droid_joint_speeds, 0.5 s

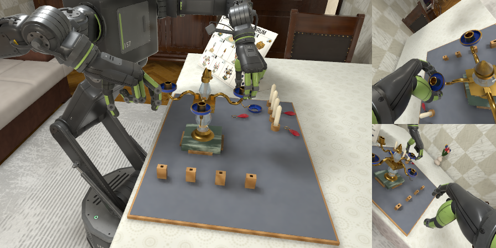R joints 74 102 -58 119 117 -57 -22, 373 -362 299, 14 11 -98, 77 61 17, 70, tips 15 4 124, 24 89 125, 6 89 125, -10 40 66, -21 39 60. L joints 88 29 -83 101 72 -64 30, 500 1 216, 0 0 -100, -71 70 0, 49, tips 15 -14 124, 23 -79 125, 6 -78 125, -10 -42 56, -22 -42 51. Torso joints 399. Base. Camera 739 -794 616, -41 74 -54, 87 49 1

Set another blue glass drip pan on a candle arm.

[0.00, 0.00, 0.00, 0.00, 0.00, 0.00, 0.00, 0.27, 0.000, 0.000, 0.000, 0.000, 0.000, 0.000, 0.000, 0.000, 0.000, 0.000, 0.000, 0.000, 0.000, 0.000, 0.000, -0.01, 0.00, 0.00, 0.00, -0.01, 0.00, 0.00, 0.29, -0.002, 0.051, 0.004, 0.002, -0.038, 0.002, 0.000, -0.038, 0.004, -0.001, 0.001, 0.004, -0.001, 0.000, 0.003, 0.000, 0.000, 0.000, 0.000]
